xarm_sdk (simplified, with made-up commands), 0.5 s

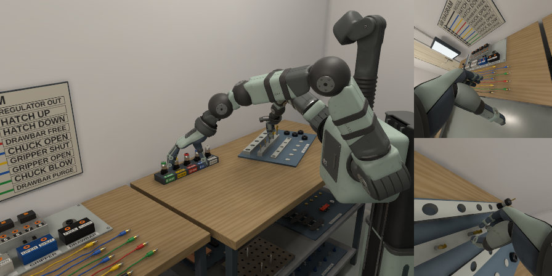R 184 -759 930, -1 1 -100, 9 -100 -1, 13, tips 13 22 104, 13 57 105, 5 37 62, -8 34 56. L 570 72 1155, 0 0 -100, -100 0 0, 81, tips 13 10 103, 18 -89 104, 3 -89 105, -11 -90 102. Base. Camera 508 998 1579, 1 -94 -35, -100 0 -3
right.set_servo_cartesian([183.7, -759.0, 930.0, -179.2, 0.3, 5.1])
right.set_gripper_position(134)
right.move_thumb(12.7, 21.8, 104.2)
right.move_index(12.5, 57.3, 104.9)
right.move_middle(4.9, 36.8, 62.5)
right.move_ring(-8.2, 33.9, 55.9)
left.set_servo_cartesian([570.3, 71.6, 1155.1, 179.8, 0.0, -90.0])
left.set_gripper_position(850)
left.move_thumb(12.6, 10.3, 103.3)
left.move_index(17.8, -89.0, 104.3)
left.move_middle(3.4, -89.5, 105.3)
left.move_ring(-10.6, -90.1, 102.1)
base.move(0.0, 0.0, 0.0)

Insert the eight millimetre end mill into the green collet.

right.set_servo_cartesian([183.5, -759.9, 920.8, -179.2, 0.3, 5.1])
right.move_thumb(12.8, 21.6, 104.1)
right.move_index(12.3, 57.5, 104.9)
right.move_middle(4.7, 37.0, 61.9)
right.move_ring(-8.2, 33.9, 55.4)
left.set_servo_cartesian([570.3, 71.7, 1155.0, 179.9, 0.0, -90.0])
base.move(-0.1, -0.1, 0.0)
